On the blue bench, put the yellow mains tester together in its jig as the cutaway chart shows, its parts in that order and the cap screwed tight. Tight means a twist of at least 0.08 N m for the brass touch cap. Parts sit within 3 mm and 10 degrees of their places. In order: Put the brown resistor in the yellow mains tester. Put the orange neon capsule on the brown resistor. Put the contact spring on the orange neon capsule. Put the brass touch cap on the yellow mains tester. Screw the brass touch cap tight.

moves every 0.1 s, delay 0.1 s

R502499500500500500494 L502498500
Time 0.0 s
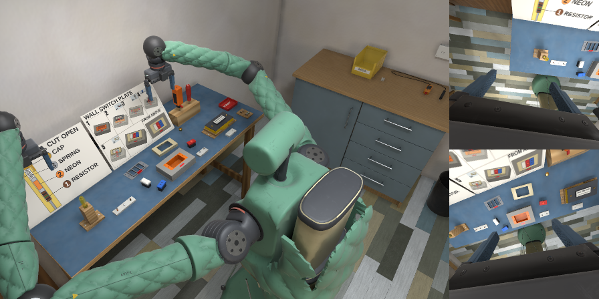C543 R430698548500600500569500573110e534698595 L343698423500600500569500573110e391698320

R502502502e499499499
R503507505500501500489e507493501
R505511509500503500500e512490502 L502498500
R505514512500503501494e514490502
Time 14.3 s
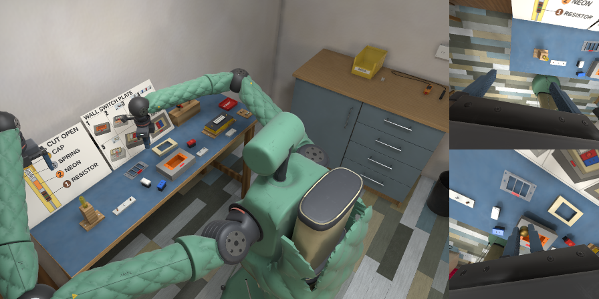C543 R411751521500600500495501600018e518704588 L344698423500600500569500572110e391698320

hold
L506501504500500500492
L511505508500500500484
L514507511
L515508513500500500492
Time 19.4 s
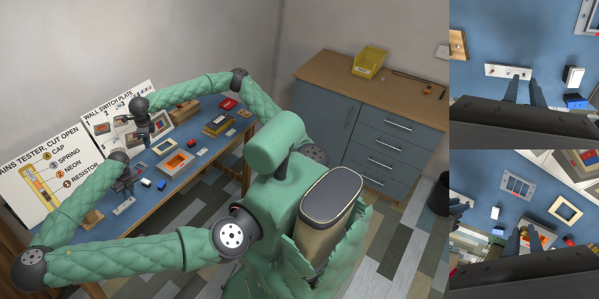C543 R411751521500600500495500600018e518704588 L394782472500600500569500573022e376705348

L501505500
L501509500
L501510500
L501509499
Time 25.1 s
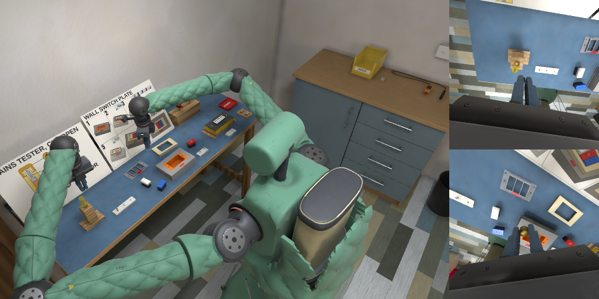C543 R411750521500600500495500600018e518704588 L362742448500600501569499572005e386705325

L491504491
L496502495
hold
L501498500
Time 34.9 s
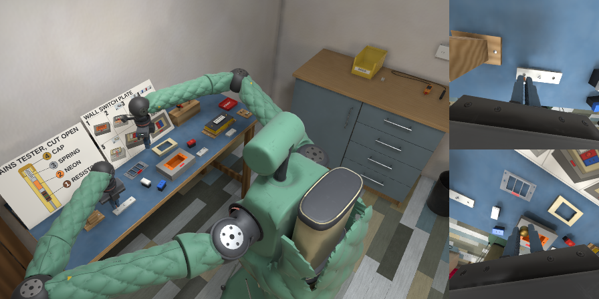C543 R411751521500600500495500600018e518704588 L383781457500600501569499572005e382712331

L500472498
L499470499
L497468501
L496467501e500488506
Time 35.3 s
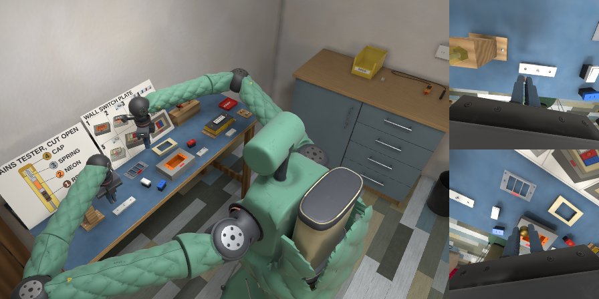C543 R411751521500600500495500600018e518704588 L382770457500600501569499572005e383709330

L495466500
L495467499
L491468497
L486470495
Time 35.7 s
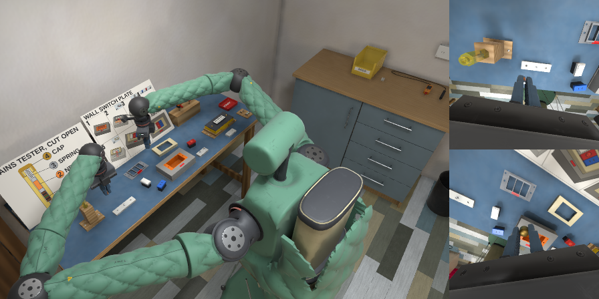C543 R411751521500600500495500600018e518704588 L379756457500600501569499572005e384705330

L481474492
L478478489e502496498
L478484487
L480492487
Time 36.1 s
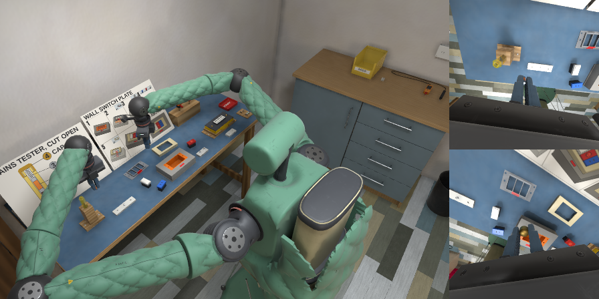C543 R411751521500600500495500600018e518704588 L371745453501600501569499573005e385703328

L482499488
L484503488
L487505489
L490505490
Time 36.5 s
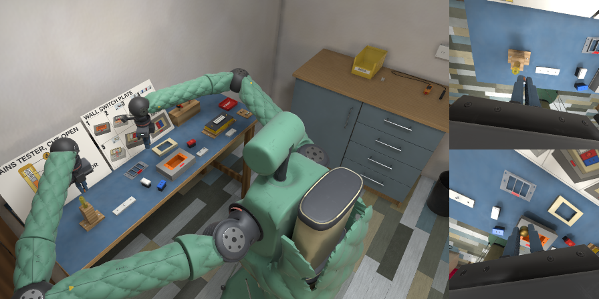C543 R411751521500600500495500600018e518704588 L362744447500600501569499572005e386706324

L495502494
L499499498
hold
hold
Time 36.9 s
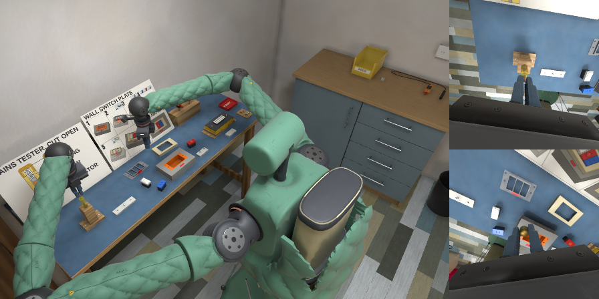C543 R411751521500600500495500600018e518704588 L359746444500600501569499572005e387708322

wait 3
L502499500
L502500500
L501501500
L501502501
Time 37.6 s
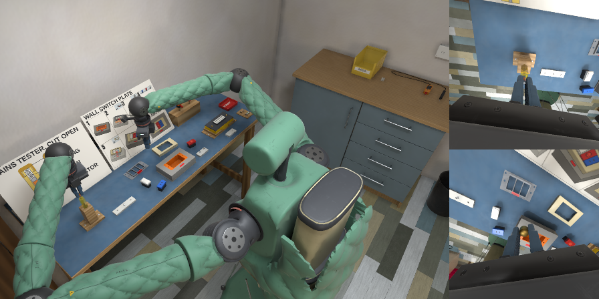C543 R411751521500600500495500600018e518704588 L359746444500600501569500573005e387708322

L501502501
L502502500
L502503500
L502503500
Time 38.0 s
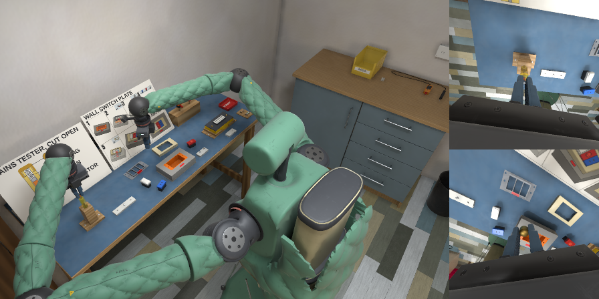C543 R411751521500600500495500600018e518704588 L359748445500600501569500573005e387708322

L501501500
L501500500
hold
L502499500
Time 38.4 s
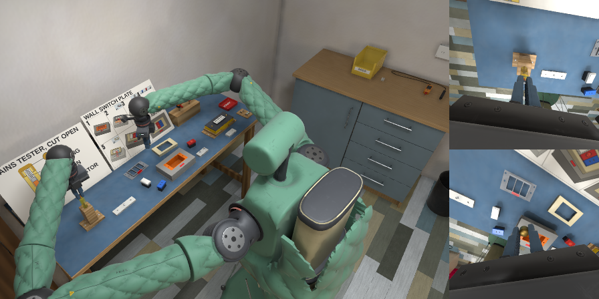C543 R411751521500600500495500600018e518704588 L359750445500600501569499573005e387709322

hold
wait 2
L502498500500500500515
hold
hold
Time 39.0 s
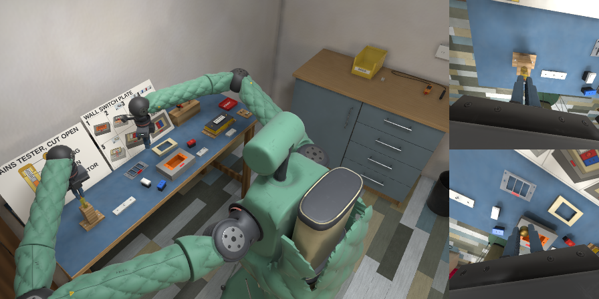C543 R411751521500600500495500600018e518704588 L359750445500600501569499573007e387709322

hold
hold
hold
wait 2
L502492501
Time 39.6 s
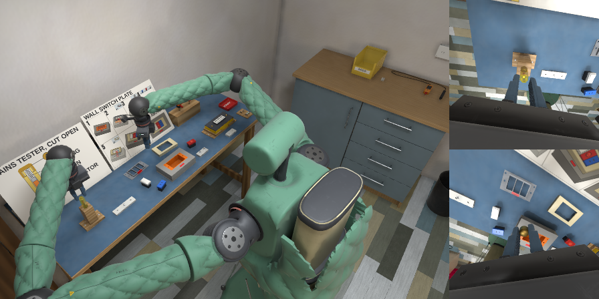C543 R411751521500600500495500600018e518704588 L359750445500600501569499573020e387709322

L503487501e498492507
L506489503
L509494505
L515498508
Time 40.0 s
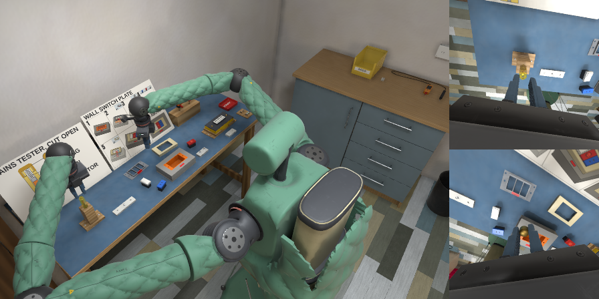C543 R411750521500600500495500600018e518704588 L360747446500600501569499572020e387707323

L520500511
L523501513
L524502515
L523505514e495493515
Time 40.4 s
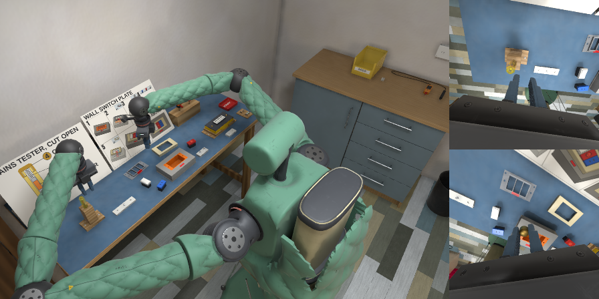C543 R411751521500600500495500600018e518704588 L367747450500600500569500573020e386706326

L522509513500500500500
L522513512
L521517512
L520522511
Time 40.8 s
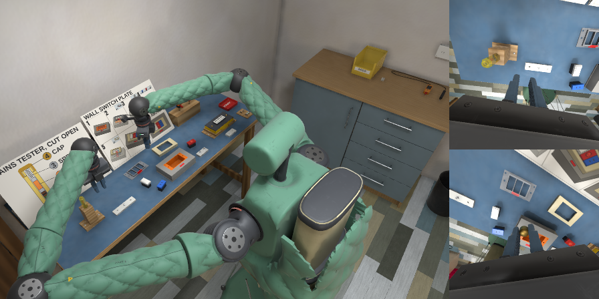C543 R411750521500600500495500600018e518704588 L376752456500600500569500572020e384703330

L517524511
L515523510e494500514
L513523508
L512522506
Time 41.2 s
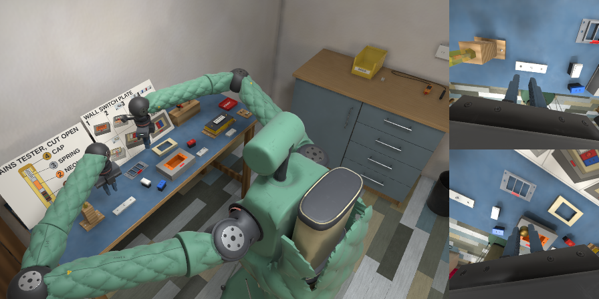C543 R411751521500600500495500600018e518704588 L383763461500600500569500573020e382704335

L511523505
L509524504
L506524503
L505522502e496504509
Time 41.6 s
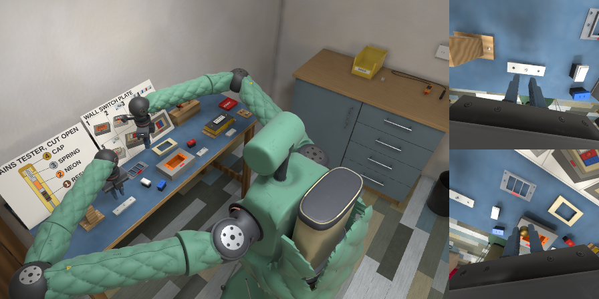C543 R411751521500600500495500600018e518704588 L387774464500600500569500572020e380706338

L504521502
L503518501
L502517500
L501513500
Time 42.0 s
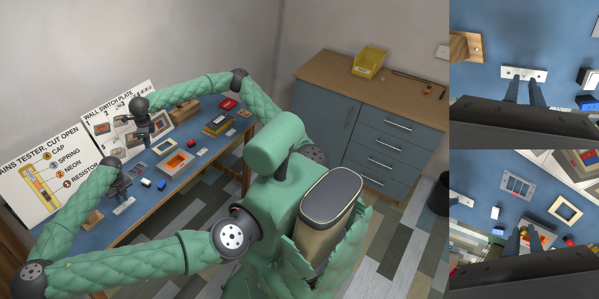C543 R411751521500600500495500600018e518704588 L389783464500600500569500572020e379708340

L501510500
L501504500
L502500500
hold
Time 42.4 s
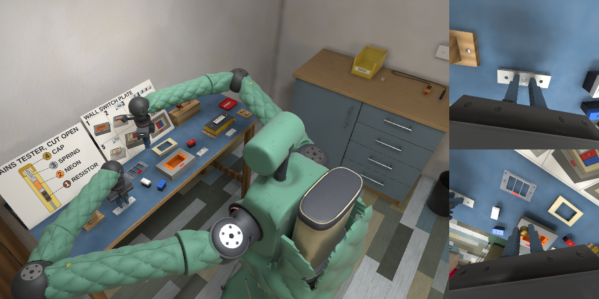C543 R411751521500600500495500600018e518704588 L388789465500600500569500572020e378710341

hold
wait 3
L501498499500500500497
L500498499
L500498500500500500497
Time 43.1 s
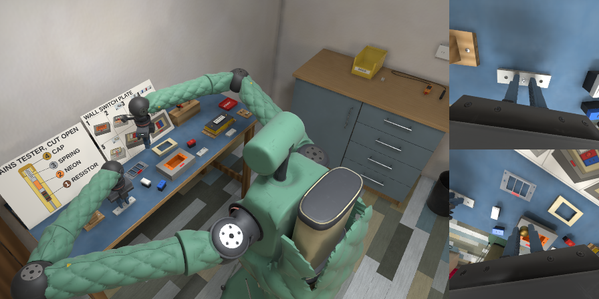C543 R411751521500600500495500600018e518704588 L389789464500600500569500572017e378710340

hold
L502498500500500501497
hold
L501499500500500500497
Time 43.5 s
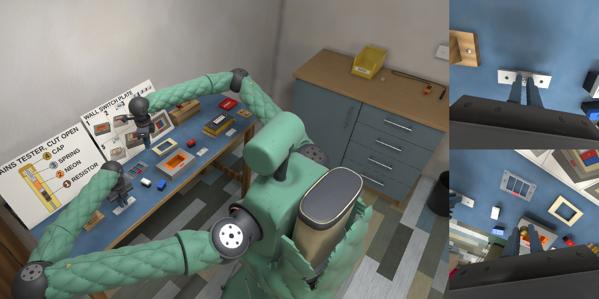C543 R411751521500600500495500600018e518704588 L388788464500600500569500572011e378710340

L501499500
L501498500500500500497
hold
hold
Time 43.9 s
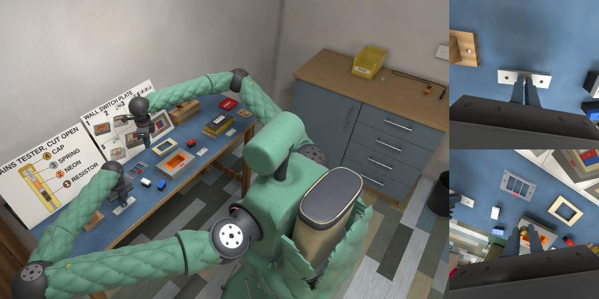C543 R411751521500600500495500600018e518704588 L388789464500600500569500572005e378711340

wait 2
L502499500500500500507
hold
L501498500
L501495500
L501493500
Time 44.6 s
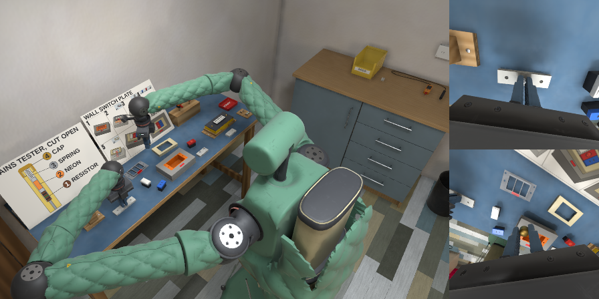C543 R411751521500600500495500600018e518704588 L388789464500600500569500572005e378711340

L501491499
L501490499
L501488500e500494504
L502485500
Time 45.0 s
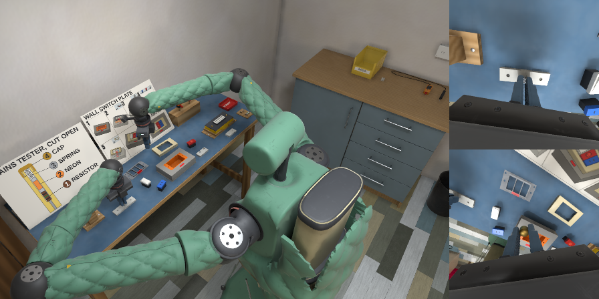C543 R411751521500600500495500600018e518704588 L388785464500600500569500572005e378710340

L502482500
L501479500
L500477498
L499474497
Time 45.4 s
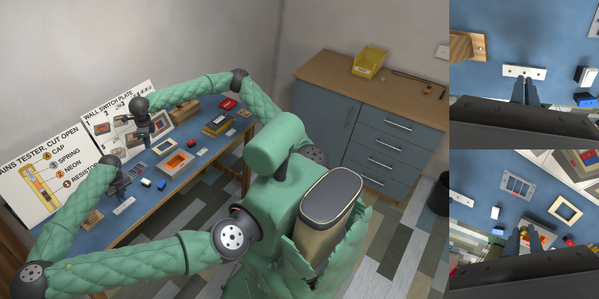C543 R411750521500600500495500600018e518704588 L388779464500600501569500572005e379707339

L496472496
L493472494e502493497
L490471492
L487470491
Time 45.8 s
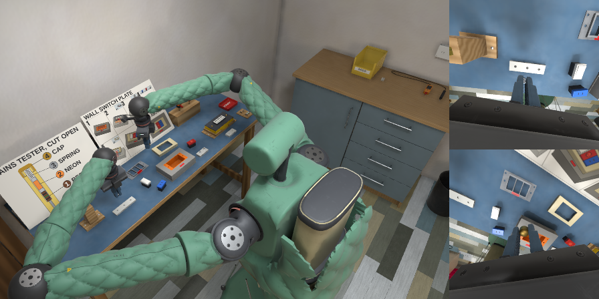C543 R411751521500600500495500600018e518704588 L386768462500600501569500572005e381705336

L485472490
L485473490
L484473491
L482474491e502495498
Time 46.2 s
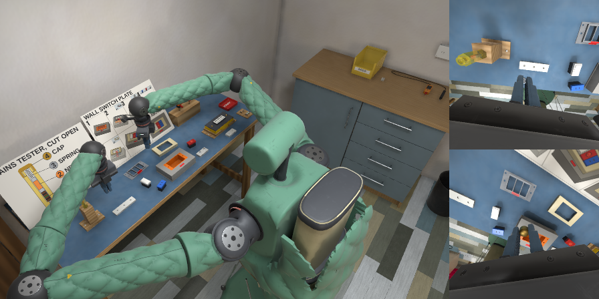C543 R411751521500600500495500600018e518704588 L379756458500600501569499572005e383704331

L480477490
L478479489
L478487488
L481494487
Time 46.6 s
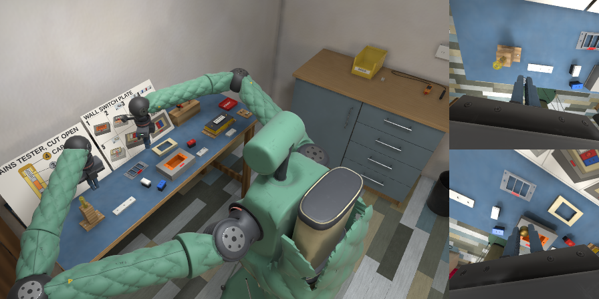C543 R411751521500600500495500600018e518704588 L370746453500600501569499572005e385703328

L483499487
L485501487
L487503489e501503497
L489505491
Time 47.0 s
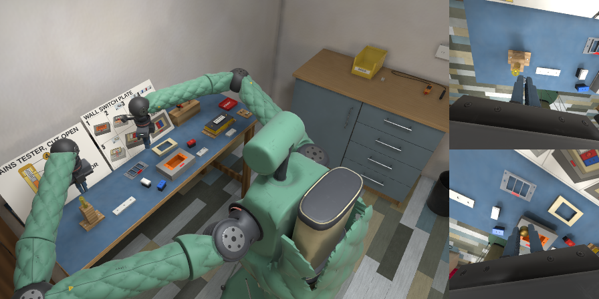C543 R411751521500600500495500600018e518704588 L362745447500600501569499572005e386706324

L494503495
hold
hold
hold
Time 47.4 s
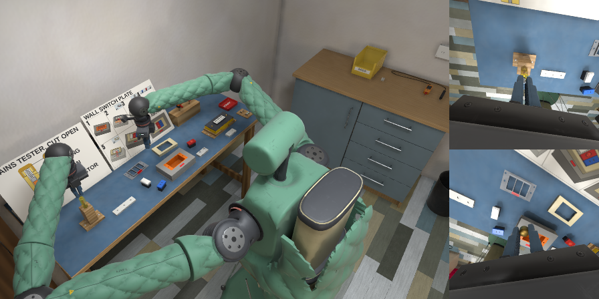C543 R411751521500600500495500600018e518704588 L358747445500600500569500572005e387707323

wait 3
L502499499
L503499498
L504499498
L504499499
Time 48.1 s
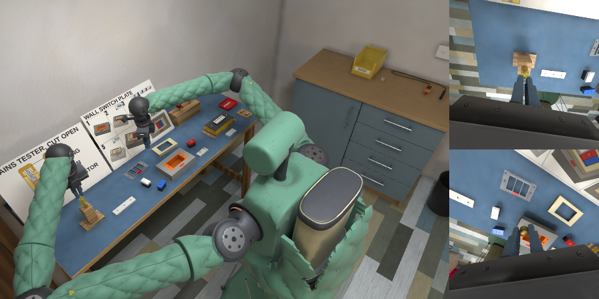C543 R411751521500600500495500600018e518704588 L359748444500600500569500572005e387708322

hold
L502499500
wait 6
L501499501
hold
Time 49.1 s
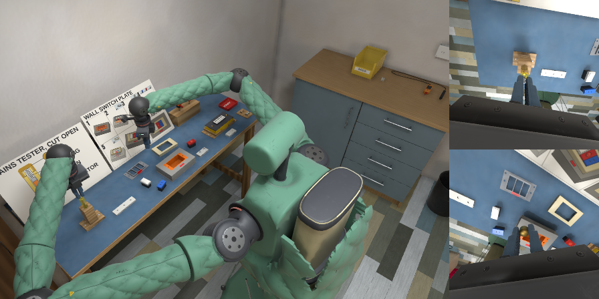C543 R411751521500600500495500600018e518704588 L359748444500600500569500572005e387708322

hold
L501498500
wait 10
L502500500
hold
L502500500
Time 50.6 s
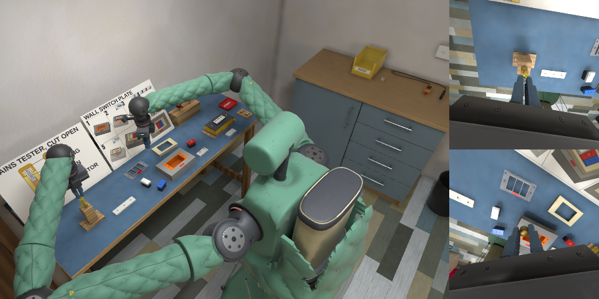C543 R411751521500600500495500600018e518704588 L359748445500600500569500572005e387708322

L501500500
L501501500
hold
hold
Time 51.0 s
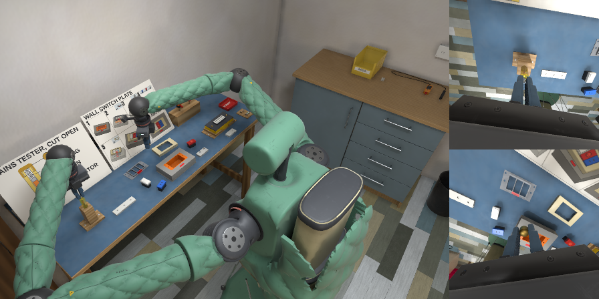C543 R411751521500600500495500600018e518704588 L359749445500600500569500572005e387708322

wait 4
L502498500500500500515
hold
hold
hold
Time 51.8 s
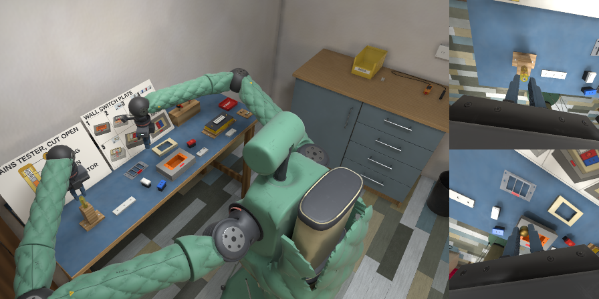C543 R411751521500600500495500600018e518704588 L359750445500600500569500572020e387708322

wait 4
L501491499
L500485498
L499488493
L496494488
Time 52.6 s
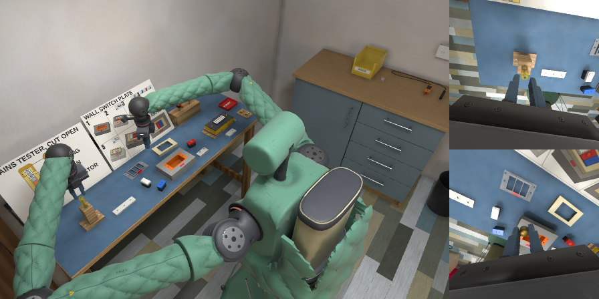C543 R411751521500600500495500600018e518704588 L359747444500600500569500572020e387708322

L491496479500502500500
L488497472
L487498467500502501500
L486499464500503501500e511512480
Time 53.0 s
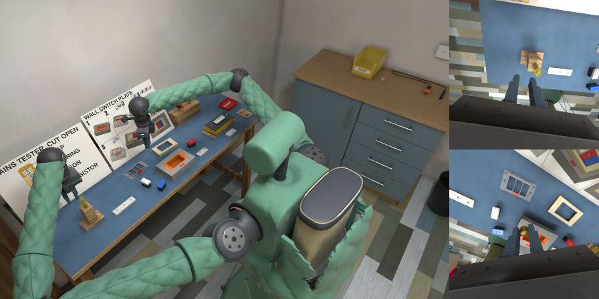C543 R411751521500600500495500600018e518704588 L355745436500600501570499571020e390712316

L486499464500503500500
L487499466499503500500
L487501467499503500500
L486501468500503500500
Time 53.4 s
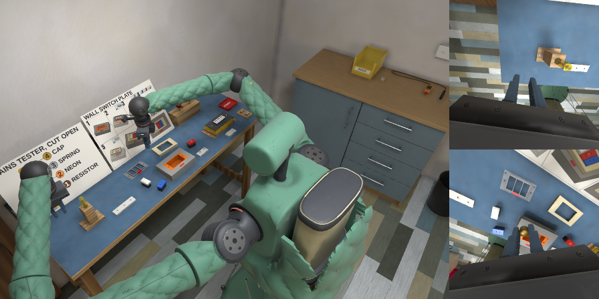C543 R411750521500600500495500600018e518704588 L349746420500600501573500568020e396719306

L487502467500503500500
L488503467499503501500
L488505467499503501500
L488506468500502500500
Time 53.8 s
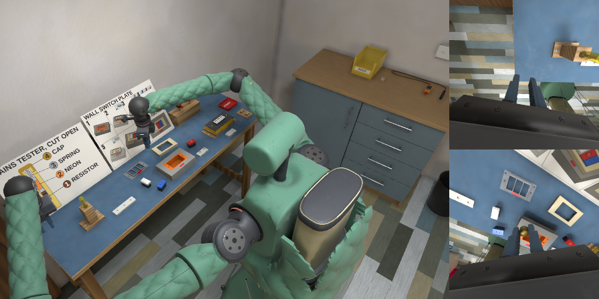C543 R411751521500600500495500600018e518704588 L342747405500600501576500564020e401726298

L489505471500502500500
L490504473500502500500
L491504476500502500500
L493505478499502501500
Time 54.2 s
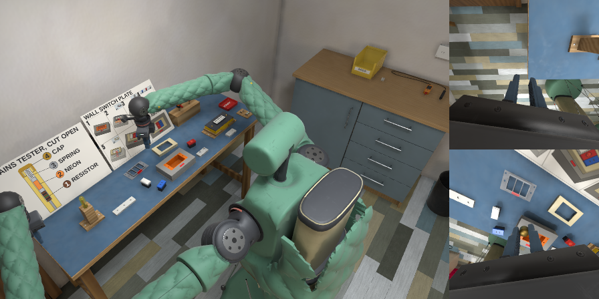C543 R411751521500600500495500600018e518704588 L337751392500600501579499562020e406732292

L494504481499502501500
L495503486
L498501493500501500500
hold
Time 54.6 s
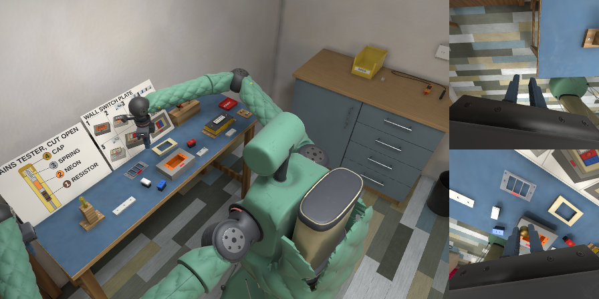C543 R411750521500600500495500600018e518704588 L334753384500600500580500560020e410735289

hold
hold
hold
R497497495 L501498499
R493495490500499500500
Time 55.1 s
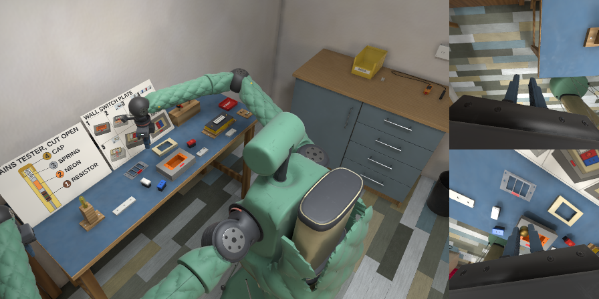C543 R411751521500600500495500600018e518704588 L333753383500600500581500559020e410735289

R490494486500498500500
R489494485500497501500
R489494483500497501500e480497486
R487493480500498501500
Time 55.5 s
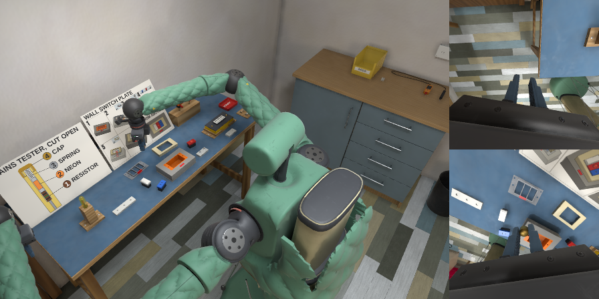C543 R406749514500600500492500600018e513704584 L333754383500600500581500559020e410735289

R486493479500498500500
R484494476500497500500 L502498500
R483493475500496500500
R484493475500496501500
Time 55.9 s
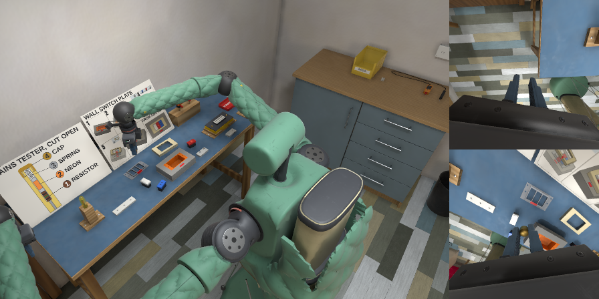C543 R399746504500600500488500599018e504701577 L333754383500600500581500559020e410735289

R483493474500497501500
R482494472500496500500
R481494471500496500500e472498471
R480495470500496501500
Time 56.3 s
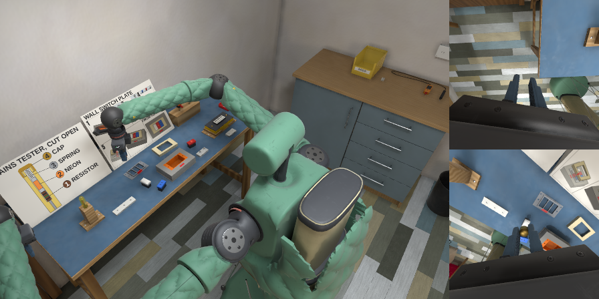C543 R390744492500600500482501598018e494700568 L333753383500600500581500559020e410735289

R481495472500496501500
R482496471500496501500
R482496471500496500500
R481496470500496500500
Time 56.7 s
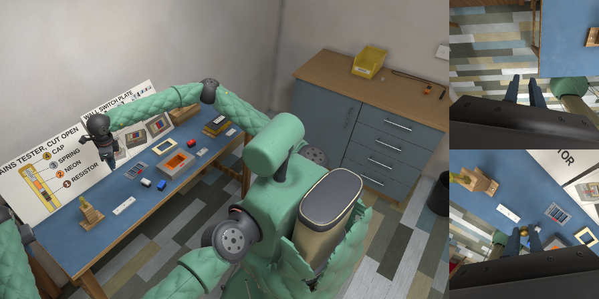C543 R382743479500600500476500597018e485699557 L333753383500600500581500559020e410736289

R482498470500496501500
R484499470500497501500
R485499473500497501500
R485500473500496501500
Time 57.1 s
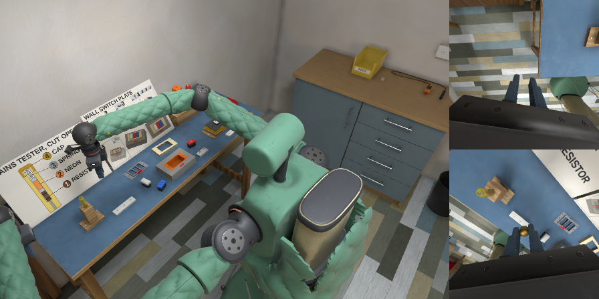C543 R373743466500600500471500596018e476699544 L333754383500600500581500559020e410736289

R485501475500497500500
R485502476500497500500
R486502478500497501500
R487502479500497501500
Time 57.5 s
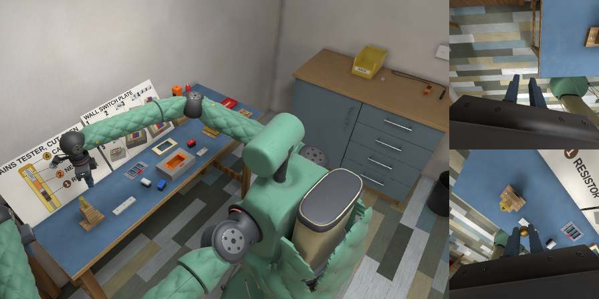C543 R366744455500600500466500594018e469700532 L333754383500600500581500559020e410735289

R489503481500497500500
R490504483500498500500
R492503486500498501500
R494501488
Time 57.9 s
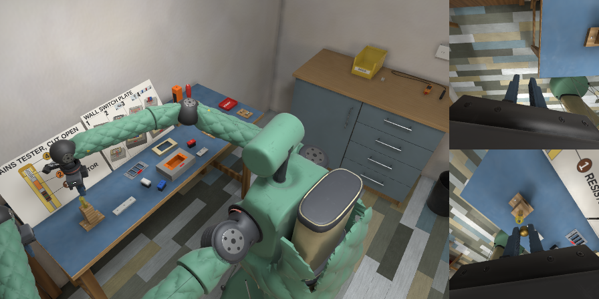C543 R361746447500600500462500593018e464702522 L333754383500600500581500559020e410735289

R497500493
R500499498
hold
hold
